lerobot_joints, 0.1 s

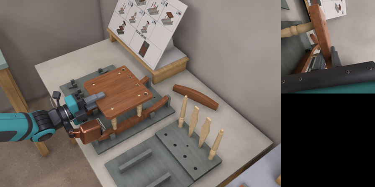R joints 13 10 126 24 -49 73, 805 -238 858, 86 -51 1, -1 0 100, 16. Base. Camera 337 -621 1514, 61 30 -73, 44 -90 0
{"j1.pos": 12.7, "j2.pos": 9.9, "j3.pos": 125.5, "j4.pos": 24.5, "j5.pos": -48.8, "j6.pos": 73.3, "grip.pos": 14, "forward.pos": 0.0, "left.pos": 0.0, "turn_left.pos": 0.0}

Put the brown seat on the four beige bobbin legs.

{"j1.pos": 12.9, "j2.pos": 10.0, "j3.pos": 125.5, "j4.pos": 23.5, "j5.pos": -48.6, "j6.pos": 73.9, "grip.pos": 31, "forward.pos": 0.0, "left.pos": 0.0, "turn_left.pos": 0.0}
